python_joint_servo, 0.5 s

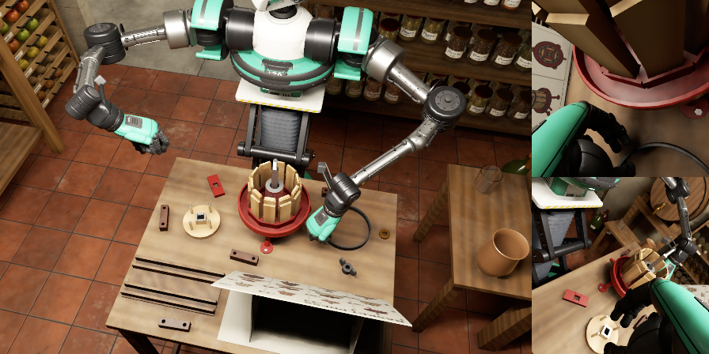R joints 91 65 -74 91 127 -98 -77, 425 -269 273, 0 1 -100, -34 94 1, 25, tips 15 26 125, 24 67 126, 6 67 125, -10 41 66, -22 39 59. L joints 85 59 -98 104 83 -63 -7, 439 219 49, -24 32 -92, -54 74 40, 18, tips 15 -30 124, 24 -64 126, 6 -63 125, -10 -40 66, -21 -39 60. Torso joints 304. Base. Camera 1075 179 1146, -58 -12 -81, -21 98 0
right.servo_j([1.593, 1.142, -1.285, 1.597, 2.214, -1.708, -1.342])
right.gripper.move(0.025)
right.move_thumb(0.015, 0.026, 0.125)
right.move_index(0.024, 0.067, 0.126)
right.move_middle(0.006, 0.067, 0.125)
right.move_ring(-0.010, 0.041, 0.066)
right.move_little(-0.022, 0.039, 0.059)
left.servo_j([1.477, 1.022, -1.711, 1.820, 1.448, -1.093, -0.124])
left.gripper.move(0.018)
left.move_thumb(0.015, -0.030, 0.124)
left.move_index(0.024, -0.064, 0.126)
left.move_middle(0.006, -0.063, 0.125)
left.move_ring(-0.010, -0.040, 0.066)
left.move_little(-0.021, -0.039, 0.060)
torso.move(0.304)
base.move(0.000, 0.000, 0.000)

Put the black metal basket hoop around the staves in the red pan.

right.servo_j([1.592, 1.141, -1.285, 1.594, 2.212, -1.713, -1.344])
right.move_thumb(0.015, 0.027, 0.125)
right.move_ring(-0.010, 0.041, 0.065)
right.move_little(-0.021, 0.039, 0.059)
left.servo_j([1.456, 1.012, -1.718, 1.806, 1.434, -1.071, -0.125])
left.gripper.move(0.019)
left.move_middle(0.006, -0.063, 0.124)
